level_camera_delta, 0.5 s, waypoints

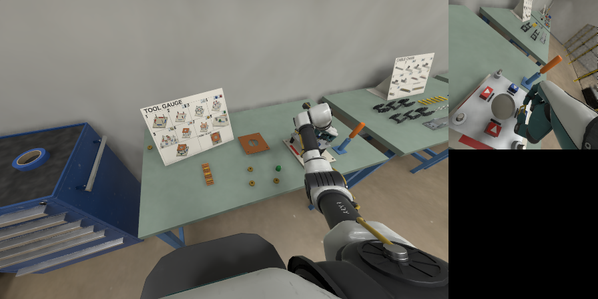R 481 551 543, 0 100 0, 96 0 27, 10, tips 18 29 106, 18 63 108, 6 44 67, -10 41 59, -22 40 54. Base. Head -12 48. Camera 1502, 0 75 66, 100 0 0

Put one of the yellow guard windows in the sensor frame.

R500505500500500500497t500501499i500497499m500500500r500500500l501500500 B500500499
